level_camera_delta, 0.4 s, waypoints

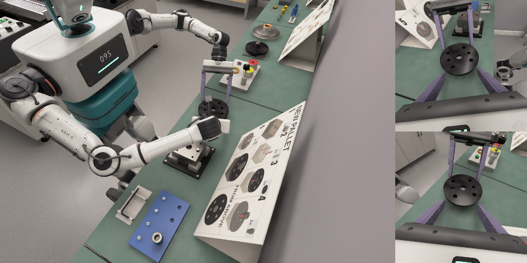R 51 659 564, 9 71 70, 99 0 -13, 100. L 68 658 695, -10 71 -70, -99 -1 13, 100. Base. Camera 695, -1 79 61, 100 1 0

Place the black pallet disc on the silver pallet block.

R502502512500500500500 L498502488499501500500
